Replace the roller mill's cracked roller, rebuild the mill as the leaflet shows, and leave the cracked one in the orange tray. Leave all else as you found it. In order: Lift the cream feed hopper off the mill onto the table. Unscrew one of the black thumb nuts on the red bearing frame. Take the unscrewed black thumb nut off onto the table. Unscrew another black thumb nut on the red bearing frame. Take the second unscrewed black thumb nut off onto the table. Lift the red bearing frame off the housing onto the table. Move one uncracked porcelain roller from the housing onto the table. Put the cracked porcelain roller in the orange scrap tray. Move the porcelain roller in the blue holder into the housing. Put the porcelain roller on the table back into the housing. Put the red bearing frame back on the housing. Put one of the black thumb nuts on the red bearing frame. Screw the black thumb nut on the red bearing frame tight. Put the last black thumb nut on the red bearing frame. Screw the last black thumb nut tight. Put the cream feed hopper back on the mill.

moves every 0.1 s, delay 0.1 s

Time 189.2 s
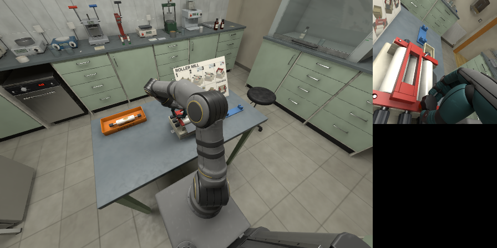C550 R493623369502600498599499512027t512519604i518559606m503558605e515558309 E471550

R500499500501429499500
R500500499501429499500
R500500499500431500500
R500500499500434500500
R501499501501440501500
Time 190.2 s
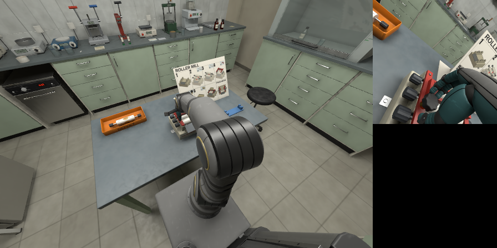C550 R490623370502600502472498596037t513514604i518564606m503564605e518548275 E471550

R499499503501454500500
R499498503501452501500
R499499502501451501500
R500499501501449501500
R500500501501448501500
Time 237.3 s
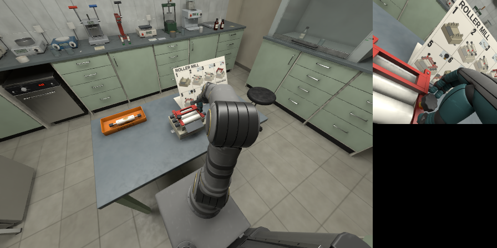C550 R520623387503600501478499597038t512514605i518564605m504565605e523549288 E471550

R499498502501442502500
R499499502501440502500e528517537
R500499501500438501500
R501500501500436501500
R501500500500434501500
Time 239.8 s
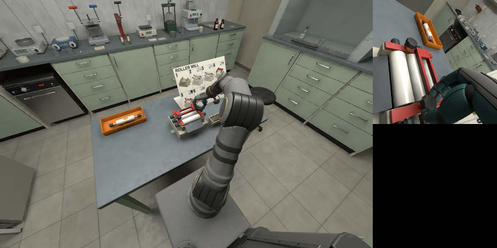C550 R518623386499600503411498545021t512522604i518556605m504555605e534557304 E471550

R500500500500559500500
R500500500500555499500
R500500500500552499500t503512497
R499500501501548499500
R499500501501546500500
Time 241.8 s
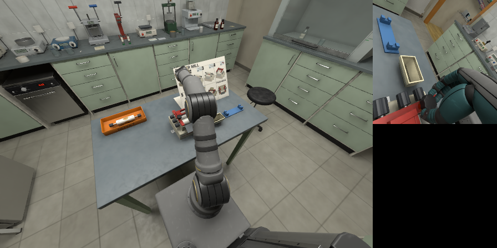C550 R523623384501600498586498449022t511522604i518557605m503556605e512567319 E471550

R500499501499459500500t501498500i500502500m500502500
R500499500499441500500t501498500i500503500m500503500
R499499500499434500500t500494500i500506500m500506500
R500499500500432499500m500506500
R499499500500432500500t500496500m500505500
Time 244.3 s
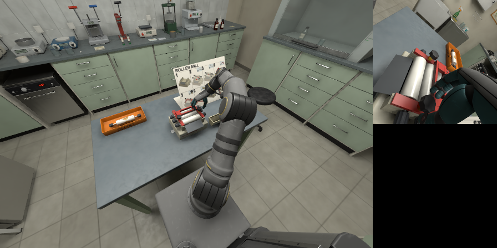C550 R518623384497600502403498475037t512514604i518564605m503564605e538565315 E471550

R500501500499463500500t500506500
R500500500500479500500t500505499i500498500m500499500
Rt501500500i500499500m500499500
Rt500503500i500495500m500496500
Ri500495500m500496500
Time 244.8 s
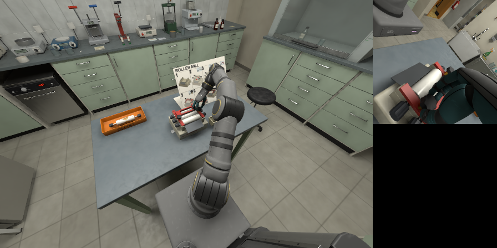C550 R519623383496600500423497436026t513520604i518559605m503559605e536576325 E471550

Rt500504500i500498500m500496500
Rt500503499i500498499m500501500
R500500500500510499500t501508498i500494498m500499499
R500500500500530499500t501512497i499491498m500497499
R500500500500550500500t501512497i499491498
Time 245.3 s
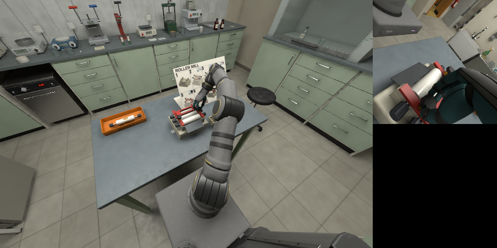C550 R519623383497600501420498440021t513522604i518557605m503556605e536576325 E471550

R500499500500562500500t501513497i499490498m500497499
R500499500500566500500m500497499
R500500500500567500500
R500500500500566501500t502513496
R501500501500565501500
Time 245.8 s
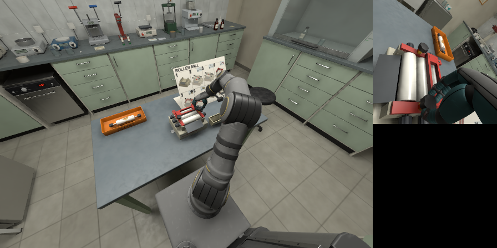C550 R518623385499600502403498522020t512522604i518555605m503555604e537560309 E471550

R501500501500562500500
R500500501500560499500
R500500500501557499500
R500501500501553499500
R500501500501550500500
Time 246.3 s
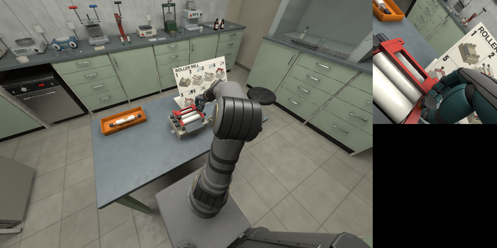C550 R519623387501600502454499589020t512523604i518556606m503555604e527551293 E471550

R500501501500546500500t504513497i499490497
R500501501500544500500
R499501501500544500500
R499501501500547499500
R500500502501551498500
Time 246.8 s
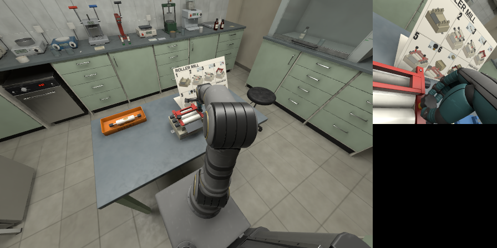C550 R520624387501600501517499598020t512523604i518557606m503555605e521549287 E471550

R501500502501557498500
R501500502501563498500
R501500502500566498500
R501501502500568498500
R500501501499569498500
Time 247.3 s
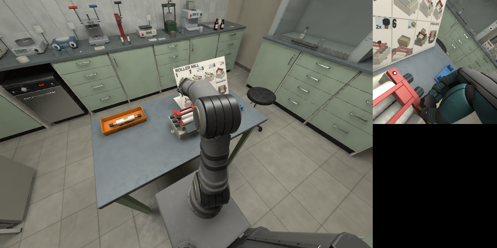C550 R522623386502600499585499553020t513523604i517556605m503555604e517551296 E471550

R500501501499569498500e487532553
R500501501499569498500
R500501501499566499500t502510498i500493498m500499500
R500500501499552499500t501503500i500498500
R500500501499533499500t500499500i500501500m500501500
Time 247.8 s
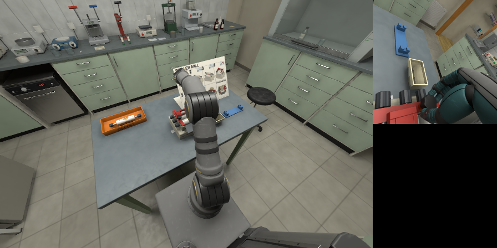C550 R523623384501600498592498462020t512523604i518556605m503555605e512564316 E471550

R501500500499499500500t501499500i500501500
R501500500499467500500t501498500i500502500m500502500
R500500499499445500500t501498500i500502500m500502500
R500500499499435500500t501494500i500505500m500506500
R499500499499432500500t500492500i500506500m500507500
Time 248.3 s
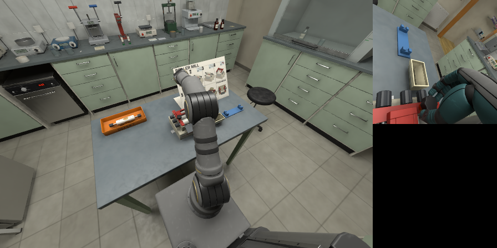C550 R523624385502600498598498482026t512519605i518559606m503558605e512563315 E471550

R499499500500432500500t500494500
R499499500500432500500t500498500m501503500
R499500500500433500500
R500500500500435500500
R500500499500437501500
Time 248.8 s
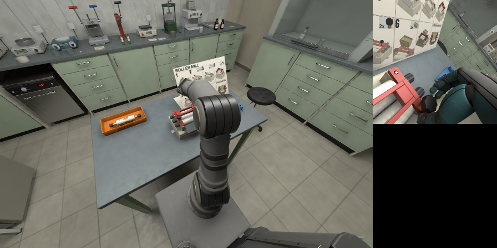C550 R522624387503600499571498570038t512514605i518565606m504564605e517552296 E471550

R500499500501444501500
R501499501501450501500
R502498502502455500500
R502499502501457500500
R502499502501458500500
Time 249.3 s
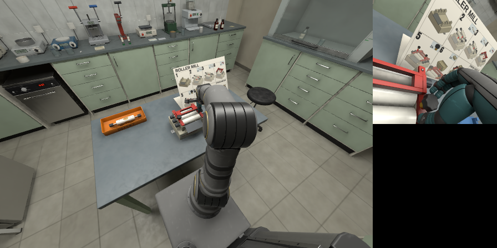C550 R520624387503600501503499600038t512514605i518565606m504565605e521549287 E471550

R501499503501455501500
R500499503501450501500
R499498503501445502500
R499498502501442502500e526515532
R500499501500440501500
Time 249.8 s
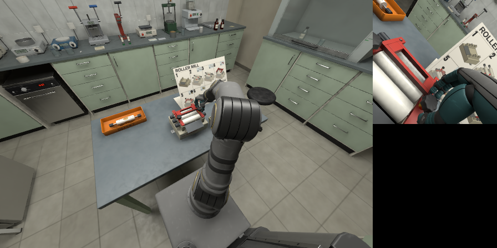C550 R519624386501600502440499580038t512514605i518565606m504565605e526551293 E471550

R500499501500437501500
R500500501500435501500
R501500500499433501500
R501501500499433500500
R501501500499433500500
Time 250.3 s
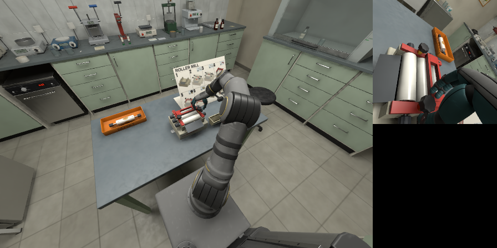C550 R518623384498600502400498502038t512514605i518565606m504565605e536560309 E471550

R501501500499441500500t500507500i500493500m500495500
R501501500499456500500t500511500i500489500m500489500
R500500500499473500500t500504499i500497499m500499500
Rt501509498i500494498m500498499
R500500500500495500500t501511497i500492498m500499499
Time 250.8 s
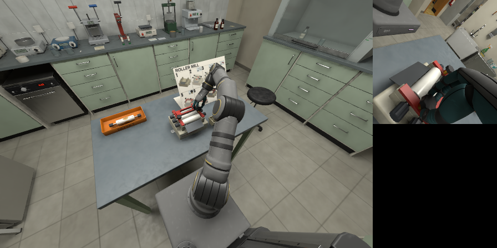C550 R519623383496600500421497439025t513521604i518558605m504559605e537575325 E471550

Rt501513497i500491498m500496499
hold
Rt501512497i499491498m500497500
R499500500500503499500
R499500500500521499500
R499500500500542499500
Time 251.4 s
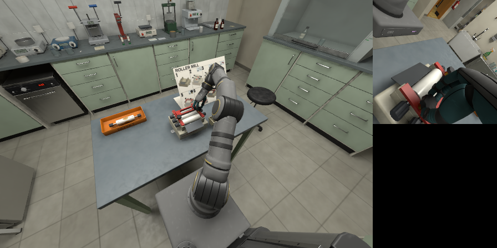C550 R519623383497600500422497437021t513523604i518557605m504556605e536576326 E471550

R500500500500558500500
R500500500500565500500t502511497i499493498m500500499
R500500500500567500500t502509498i500494499
R500500500501567500500i500494498
R500500500501566500500t502511497i500493498
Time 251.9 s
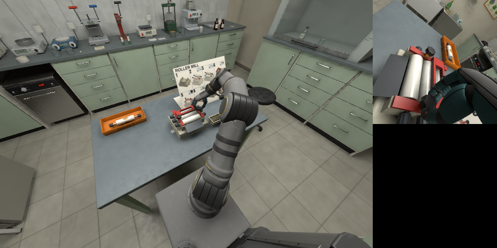C550 R518623385498600502400498505021t512522604i518556605m504556604e537562311 E471550

R500500500501563500500t502513497i499492498m500499500
R500500500501561500500t503513497m500498500
R500500501501558500500
R500500500500555500500
R500500500500551500500
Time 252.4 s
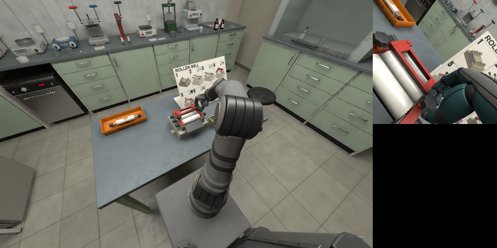C550 R519623386501600503442498581021t512523604i518557605m504556604e527551293 E471550

R499500501501547499500
R499500501501544499500
R498500501501543499500
R499501502500546500500
R500501502501549499500
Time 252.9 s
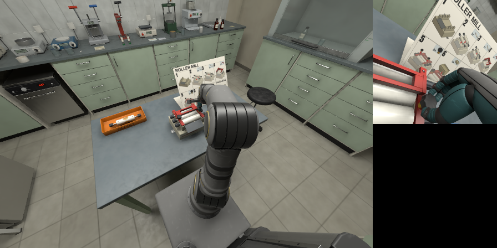C550 R520623387502600501506499600020t512524604i518558605m504556604e521549287 E471550

R500501502501555498500
R500500502501560498500
R500500503501565498500
R501500503500567498500
R501500502500569498500
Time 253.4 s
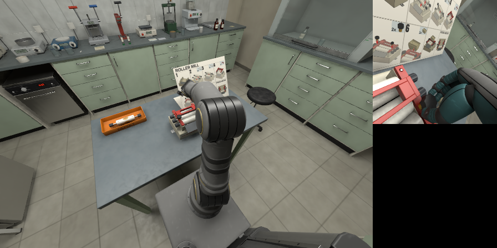C550 R522623387502600500574499567020t512524604i518557605m504557604e518551294 E471550

R500500501499569498500
R500500501499569498500t505512496
R500500501499568499500t505512497e492539552
R500500500499558499500t502506499i500496499m500499500
R501500500499543499500t499500500i500499500m500500499
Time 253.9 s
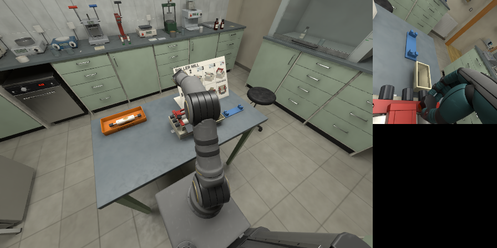C550 R523623385502600498597498477021t512523604i518557605m504556604e512562314 E471550

R501500500499513499500t499499500i500501500m500501500
R500500500499479500500t500498500i500502500m500502500
R500500500499452500500t501498500i500503500m500503500
R500499499499438500500t501497500i500503500m500504500
R500499499500433500500t501493500i500506500m500506501
